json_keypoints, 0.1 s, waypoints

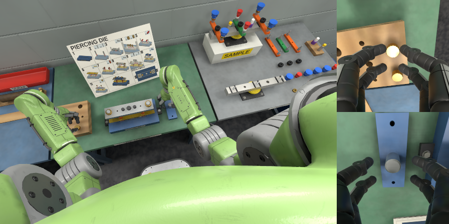R 466 -110 48, 1 0 -100, -1 100 0, 60, tips 18 -38 147, 18 38 147, -18 39 147, -18 -38 147. L 432 388 93, 0 0 -100, -98 18 0, 21, tips 18 18 146, 18 -18 147, -18 -18 146, -18 18 146. Base. Head -13 67. Camera 90 -12 839, 38 -9 -92, -23 -97 0
{"right": {"points": [465.5, -110.4, 168.1, 466.5, -150.5, 48.1, 465.9, -70.1, 48.2], "thumb": [18.1, -38.2, 146.8], "index": [18.4, 38.2, 146.9], "middle": [-18.4, 38.6, 146.8], "ring": [-18.4, -38.0, 146.7]}, "left": {"points": [432.9, 388.1, 213.2, 412.5, 392.0, 93.3, 452.4, 384.8, 93.1], "thumb": [18.3, 18.1, 146.2], "index": [18.4, -18.4, 146.5], "middle": [-18.4, -17.8, 146.3], "ring": [-18.4, 17.8, 146.4]}, "base": [0.0, 0.0, 0.000], "head": [-0.234, 1.171]}

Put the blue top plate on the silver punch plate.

{"right": {"points": [453.9, -109.6, 169.9, 454.4, -150.5, 50.1, 453.6, -70.2, 49.6], "thumb": [18.2, -38.5, 146.8], "index": [18.4, 38.0, 147.0], "middle": [-18.4, 39.0, 146.8], "ring": [-18.4, -38.0, 146.8]}, "left": {"points": [433.4, 388.0, 213.8, 412.6, 391.7, 93.9, 452.7, 384.3, 93.7], "index": [18.4, -19.0, 146.4], "middle": [-18.4, -18.1, 146.4], "ring": [-18.4, 18.1, 146.5]}, "base": [0.4, 0.1, 0.000], "head": [-0.234, 1.170]}
